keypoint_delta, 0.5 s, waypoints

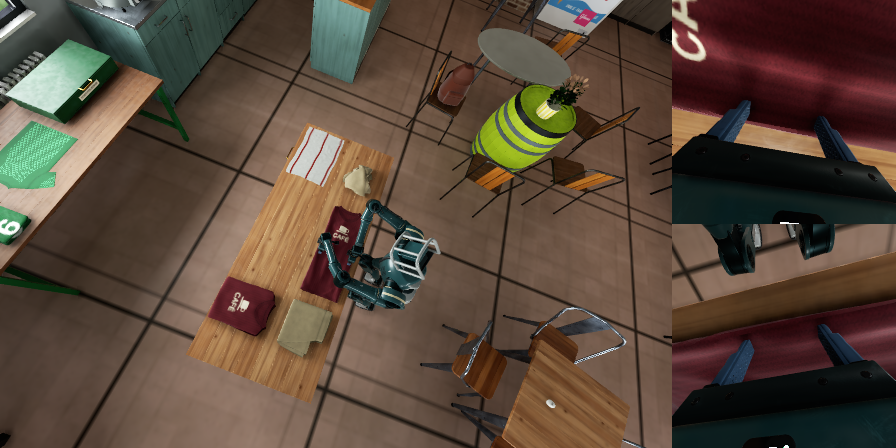R 395 1917 467, 0 100 0, -34 0 -94, 90. L 192 1916 543, 0 100 0, -35 0 -94, 90. Base. Camera 2724, 14 93 35, 99 -15 0

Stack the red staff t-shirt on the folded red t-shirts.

R500508500 L500509500500501500500501500 B500500500
